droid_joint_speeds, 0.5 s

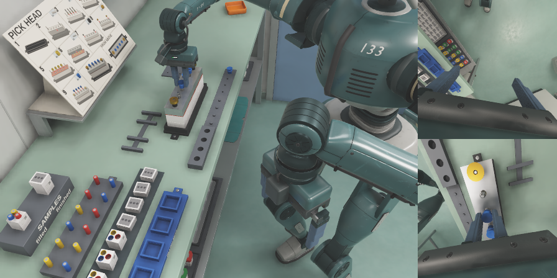R joints 61 85 -61 116 -92 91 -15, 361 -404 120, -1 0 -100, 71 -71 -1, 20. L joints 99 46 -77 96 -81 108 -128, 465 229 265, 0 0 -100, 0 100 0, 110. Torso joints 430. Base. Camera 745 491 822, -33 -63 -70, -86 51 -6

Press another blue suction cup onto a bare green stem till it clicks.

[0.01, 0.00, 0.01, 0.00, 0.01, 0.02, 0.00, 0.92, 0.00, 0.00, 0.00, 0.00, 0.00, 0.00, 0.00, 0.00, 0.000, 0.000, 0.000, 0.000]
